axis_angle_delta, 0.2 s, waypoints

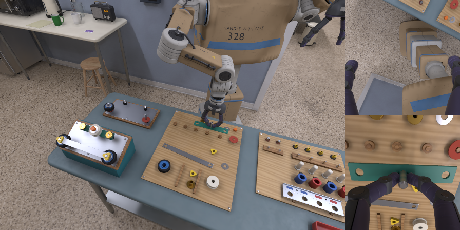R 348 -197 990, 1 0 -100, 45 89 0, 6, tips 0 -11 146, 0 12 147. L 282 202 1341, 0 0 -100, 0 -100 0, 126, tips 0 75 146, 0 -74 147. Base. Camera 915 -449 1653, -70 8 -71, 11 99 0

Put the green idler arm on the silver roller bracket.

right position: -2.6 -3.3 0.6; rotation: -0.29 0.95 -0.09 0.6; gripper: 0.0; thumb: 0.0 1.3 -0.6; index: 0.0 -2.0 -0.9
left position: 0.0 0.0 0.0; rotation: 0.73 -0.67 0.16 0.1
